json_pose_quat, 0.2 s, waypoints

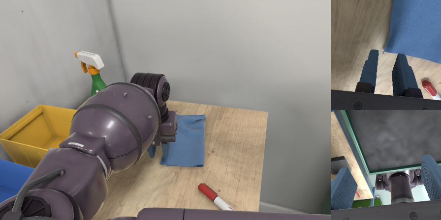R 567 17 1087, 0 0 -100, 0 -100 0, 94. L 410 654 952, 1 0 -100, 22 -97 0, 24. Camera 14 433 1385, 74 35 -57, 36 -93 -11
{"right": {"position": [0.567, 0.017, 1.087], "rotation": [0.000, 1.000, 0.000, 0.000], "gripper": 0.094}, "left": {"position": [0.410, 0.654, 0.952], "rotation": [0.001, -0.994, -0.113, -0.003], "gripper": 0.024}}

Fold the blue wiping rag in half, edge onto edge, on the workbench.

{"left": {"position": [0.412, 0.657, 0.939], "rotation": [0.001, -0.995, -0.095, -0.003], "gripper": 0.020}}
